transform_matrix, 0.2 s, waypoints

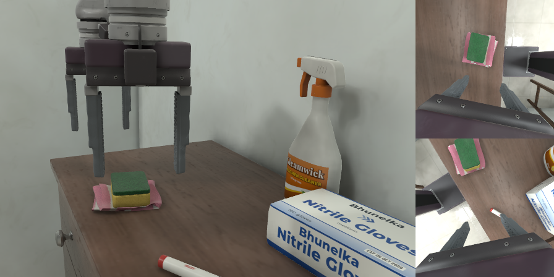R 434 -320 997, 0 0 -100, 96 -28 0, 84. L 460 -9 977, 0 0 -100, -98 22 0, 84. Camera 295 -736 1149, 47 84 -26, 88 -48 3
right matrix: 0.278 0.961 0.000 0.434 0.961 -0.278 0.005 -0.320 0.004 -0.001 -1.000 0.997; gripper: 0.084
left matrix: -0.218 -0.976 -0.001 0.460 -0.976 0.218 0.001 -0.009 -0.001 0.001 -1.000 0.977; gripper: 0.084

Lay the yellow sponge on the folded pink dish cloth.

done
